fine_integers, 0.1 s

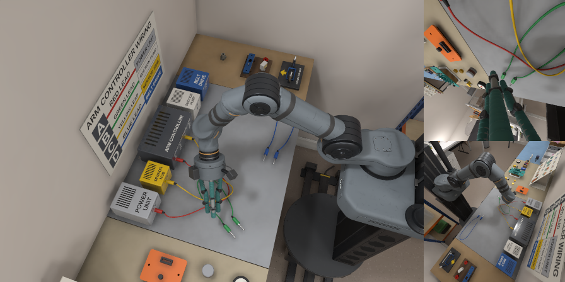R 527 268 881, -24 58 -78, 30 -72 -62, 26. Camera 413 615 1963, 16 -48 -86, -95 -30 -1
52718,26810,88089,-24267,-4866,1717,2625

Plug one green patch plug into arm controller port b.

51000,25903,87618,-23730,-7625,2672,2625
